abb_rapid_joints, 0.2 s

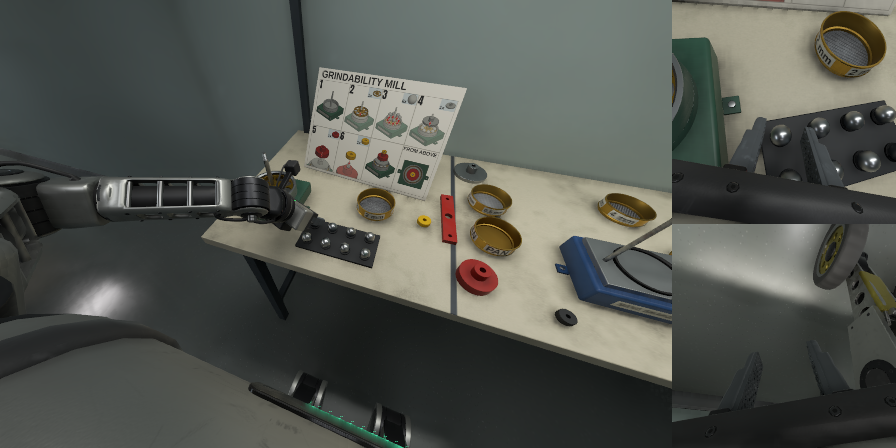R joints -39 15 6 78 -141 33 -55, 94 -328 488, 18 11 -98, -50 87 0, 50. L joints 53 65 -79 121 -144 48 49, 460 209 848, 59 -24 -77, -37 -93 0, 39. Torso joints 403. Base. Camera 113 25 1272, 61 21 -76, 33 -94 0
T_ROB_R: MoveAbsJ [-38.7,15.3,5.5,77.5,-141.3,33.4,-55.0], vmax, fine, tool0;
T_ROB_R: g_MoveTo 50.1;
T_ROB_L: MoveAbsJ [52.8,64.9,-78.6,120.6,-144.3,48.1,48.6], vmax, fine, tool0;
T_ROB_L: g_MoveTo 39.4;
Set_torso [402.7];
Set_base [0.0,0.0,0.0];

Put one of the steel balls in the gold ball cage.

T_ROB_R: MoveAbsJ [-38.7,15.3,5.6,77.6,-141.3,33.5,-54.9], vmax, fine, tool0;
T_ROB_L: MoveAbsJ [52.1,63.6,-79.5,118.9,-146.0,47.1,49.4], vmax, fine, tool0;
